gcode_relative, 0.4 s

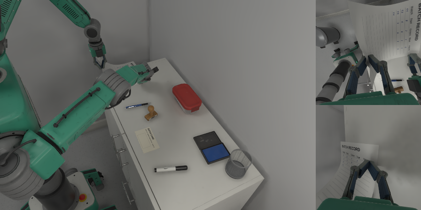R 638 181 844, 20 62 -75, -24 -71 -66, 0. L 472 285 936, 1 -1 -100, 99 -15 1, 3. Base. Camera 161 -704 1709, 38 56 -73, 83 -56 1

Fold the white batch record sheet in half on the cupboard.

T1 G91 G1 X-2.4 Y-4.1 Z0.3 A0.0 B0.0 C0.0 S0.3
T2 G91 G1 X-24.3 Y4.1 Z-2.8 A-0.6 B-5.5 C0.1 S0.2
